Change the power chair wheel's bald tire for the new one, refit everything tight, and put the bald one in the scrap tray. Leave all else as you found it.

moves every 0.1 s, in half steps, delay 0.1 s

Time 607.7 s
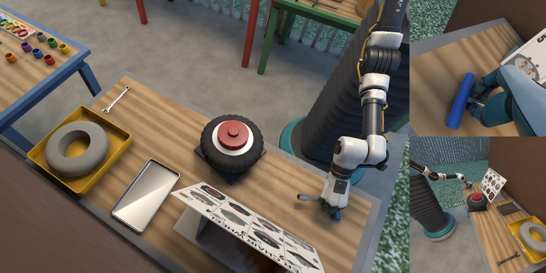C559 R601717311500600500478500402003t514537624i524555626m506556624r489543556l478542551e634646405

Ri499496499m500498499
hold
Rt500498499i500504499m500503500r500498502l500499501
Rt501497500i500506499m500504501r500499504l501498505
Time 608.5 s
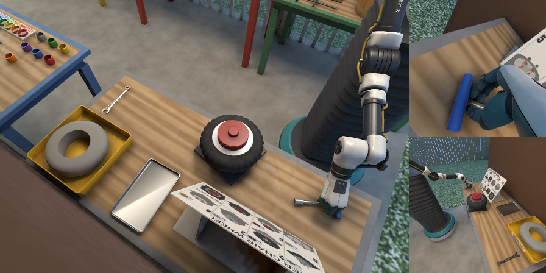C559 R601716311500600500478500402014t515532624i524561625m506561625r490540563l479539557e634646405

Rt500502500i500500501m501499500
Rt500504499i500499499m501498499
Rt500500501i500500499m501500500
Rt500492500i500507500m500507500
Rt500490501
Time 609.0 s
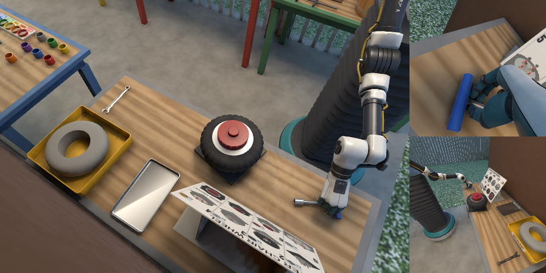C559 R601717311500600500478500402011t515534624i524560625m507560625r490540566l479539559e634646405

Rt500493500
hold
hold
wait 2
R494498501500484500500
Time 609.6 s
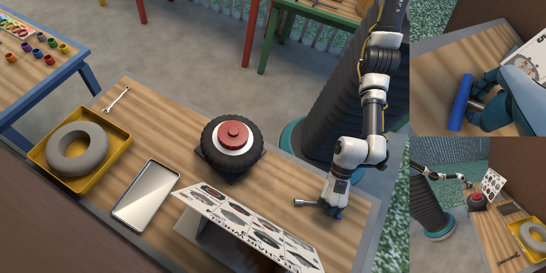C559 R601717311500600500478500402026t515526624i524567625m506567625r490540566l479539559e634646405

R488502503500470500500
R488502503500478500500
R496502504
R502504502t499501500
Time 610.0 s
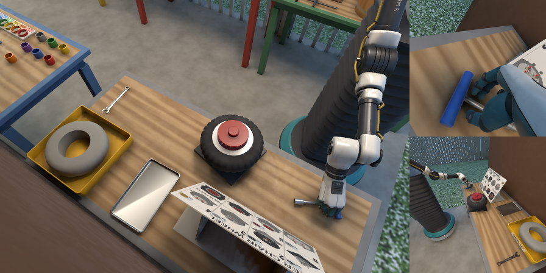C559 R598717311500600500492500400026t516526624i524567625m506567625r490540566l479539559e630644404

Rt498501500
hold
Rt498501500
hold
R502502504
R500500502t497502499
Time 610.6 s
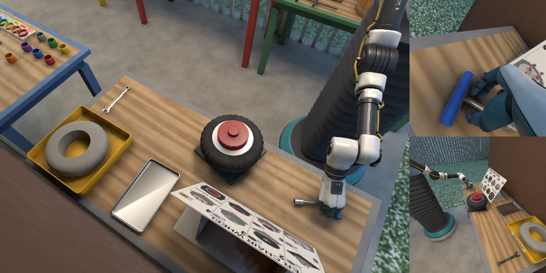C559 R598717311500600500492500400026t516526625i524567625m506567625r490540566l479539559e630644403

R500500502
hold
hold
Rt501503500i500496500m500496500
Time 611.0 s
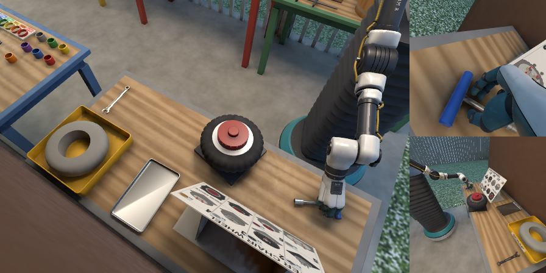C559 R598717311500600500493500400024t513528624i524567625m506567625r490540566l479539559e630644403

hold
Rt502503501i500495500m500496500
Rt501503501i500495500m500495500
Ri500495500
Rt500504500i500495500m500495500
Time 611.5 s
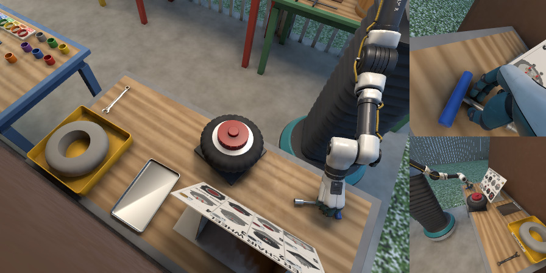C559 R598717311500600500492500400015t515531624i524561625m506561625r490540566l479539559e630644404

Rt500505500i500495500m500495500
Rt500506500i500495500m500495500
Rt500506500i500494500m500495500
Rt500508499i500494500m500499500
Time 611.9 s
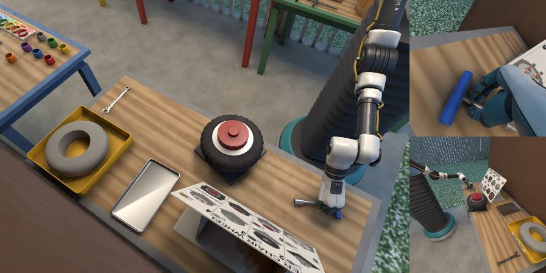C559 R598717311500600500492500400007t515533625i524556626m506556625r490540566l479539559e630644403

Rt501507498i499498499m500498499
Rt501513496i498496498m499496498r500500498l500500498
Rt502518493i497494496m499493496r500500497l501500497
Ri498493497
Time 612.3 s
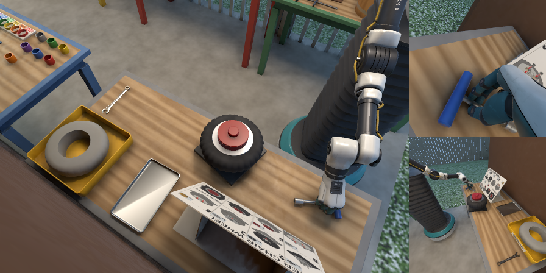C559 R598717311500600500492500400005t515535625i524555626m506555625r490541565l479539559e630644403

Rt502517494i498491497m500492497r500500497l501501497
Rm500493497r500500497
Rl500500498
Ri499492497r500501497l500500498
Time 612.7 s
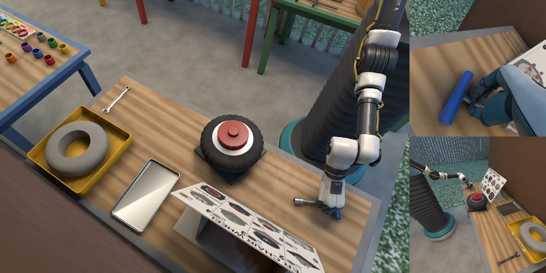C559 R598717311500600500492500400004t515535625i523554626m507555625r490540561l479540555e630644403

hold
Rr500501497l500501498
hold
hold
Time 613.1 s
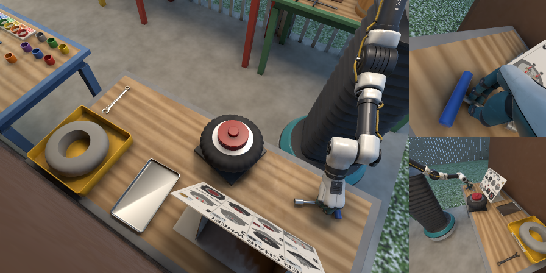C559 R598717311500600500492500400004t515535625i524554626m507555625r490541558l478540553e630644403

R504494502i498493497r500501498l500501499
R502488504
R491484507498508500500
R476482513498518500500
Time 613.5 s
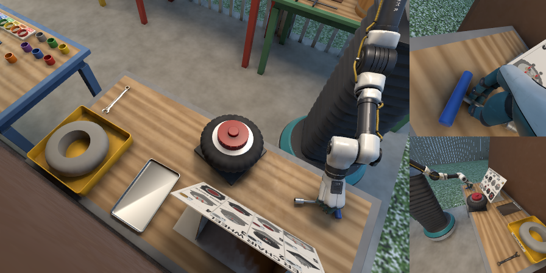C559 R597716312500600500490500400004t515536625i524554626m507555625r490542556l478541552e630645405

R463488522500528500500
R455492525500534500500
R451496527500538500500
R451496527500538502500
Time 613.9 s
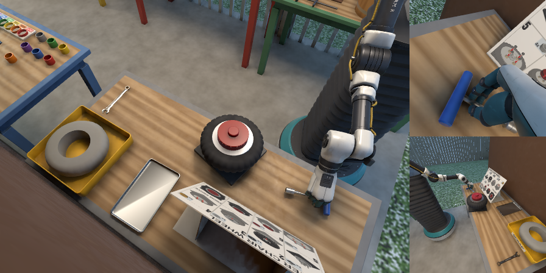C559 R588715316501600500467500406004t515536625i524554626m507555625r490542556l478541551e629648409

R451496529500538502500
R453494525500536500500
R457496523500534500500
R466496518500528502500
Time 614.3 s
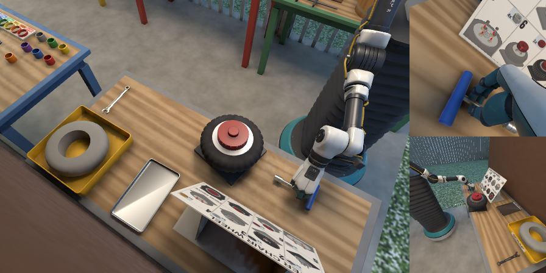C559 R577715322501600500443500418004t515536625i524554626m507555625r490542556l478541551e626649412

R476502515502520502500
R487506509500512500500
R496506504500506500500
R502502500
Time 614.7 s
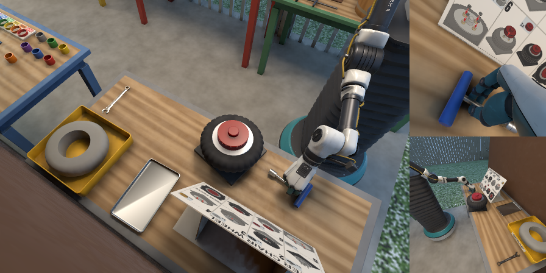C559 R573717324500600500434500425004t515536625i524554626m507555625r490542556l478541551e625649411

hold
hold
R502496500
hold
hold
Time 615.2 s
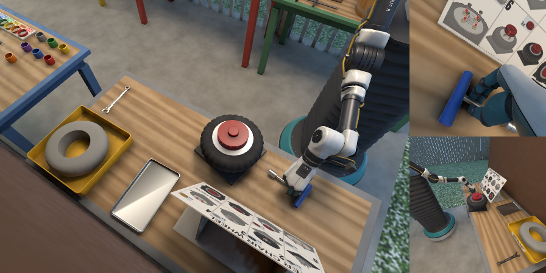C559 R573717323500600500434500425004t515536625i524554625m507555625r490542556l478541551e625648411

Rt501513497i499494498m499495498r500501500
Rt500504499i500498499m500498499r500501500
Rt500499500i500501500m500501500r500499500
Rt500497500i500503500m500503500r500499500
Rt500495500i500505500m500505500
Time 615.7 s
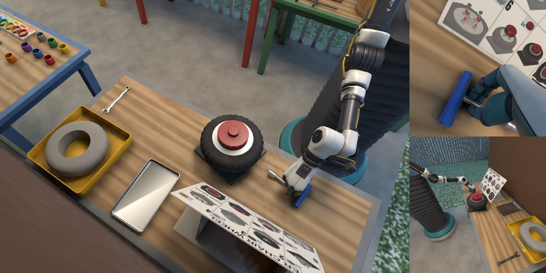C559 R573717323500600500434500425007t514534625i524556626m507557626r490542556l478541551e625648411

Rt500486499i500516499m500515499r500498503l500499501
Rt501486499i499514500m500513500r500499506l501498506
Rt501492499i499510500r500499506
Rt500499500l501499503
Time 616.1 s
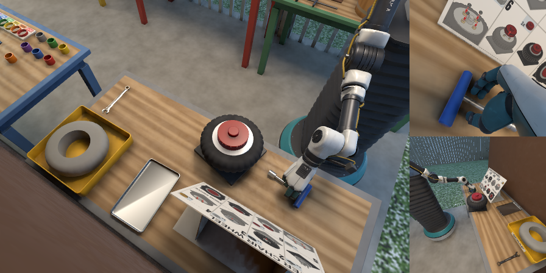C559 R573717323500600500434500425034t515521624i524570625m506570625r490540561l479539556e625648411

R502486502t500502500r500500502l500500502
R502468500t500502500r500500502l500500502
R504454500r500500502
R504450500r500500502l500500502
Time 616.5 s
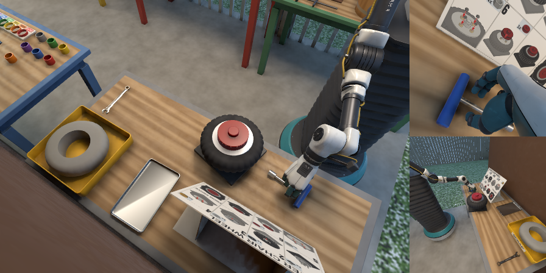C559 R573710323500600500434500425032t515523624i523571625m506571625r490540564l478539559e626649412

R504460500r500500502
hold
hold
hold
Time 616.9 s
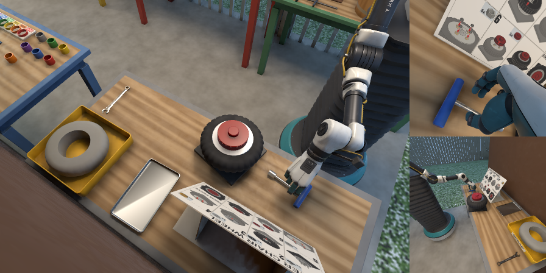C559 R573707323500600500434500425032t515523624i523571625m506571625r490540566l478539560e626650413

hold
R512456519t500488500i500512500m500512500
R524416537t500476500i500524500m500524500
R536406556t500468500i500533499m500533500
R543418569
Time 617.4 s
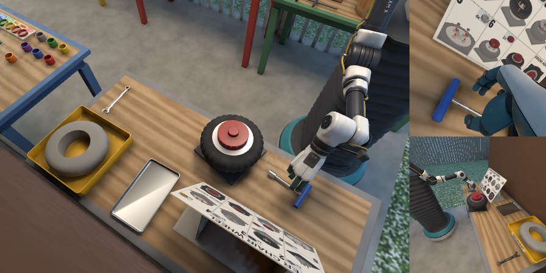C559 R576696328500600499434499425064t515508625i523587626m507587626r490540566l478539560e628655420

R548426580t500486498m500514499
R551430584
R553432584
R554438578
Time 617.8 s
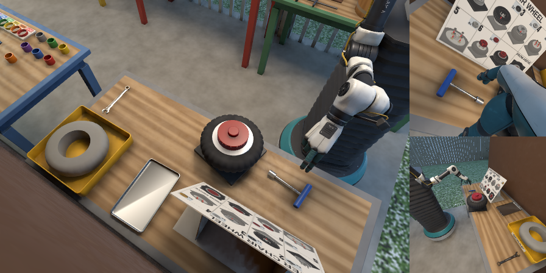C559 R586681345500600499434499425096t515489623i523605625m507606625r490540566l478539560e636661432

R536458552
hold
hold
hold
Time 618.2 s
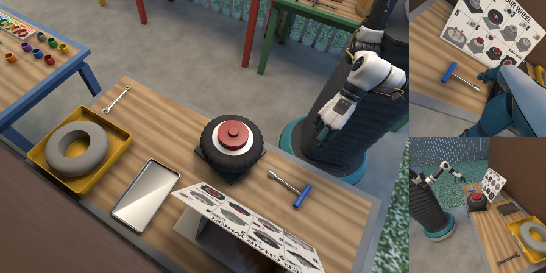C559 R592674354500600500434500425096t515488623i523605625m507607625r490540566l478539560e640662435

R502498500
hold
hold
hold
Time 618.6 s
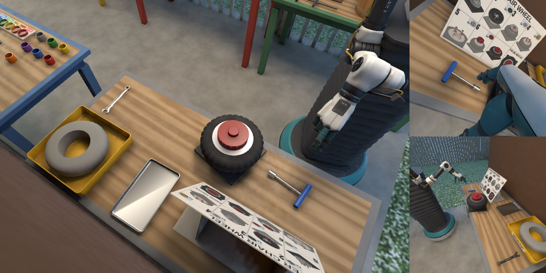C559 R592674354500600500434500425096t515488623i523605625m507607625r490540566l478539560e640662435

hold
hold
hold
hold
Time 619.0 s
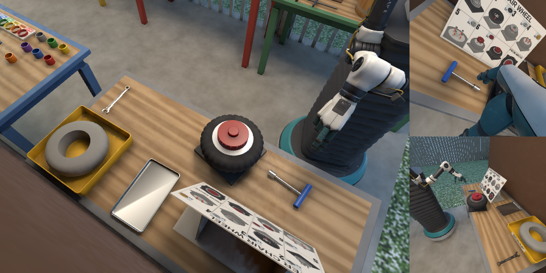C559 R592674354500600500434500425096t515488623i523605625m507607625r490540566l478539560e640662435

hold
hold
hold
hold
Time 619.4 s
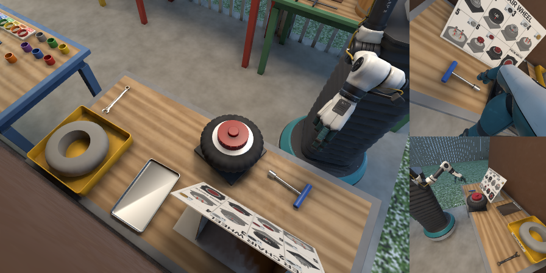C559 R592674354500600500434500425096t515488623i523605625m507607625r490540566l478539560e640662435

hold
hold
hold
hold
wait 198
done
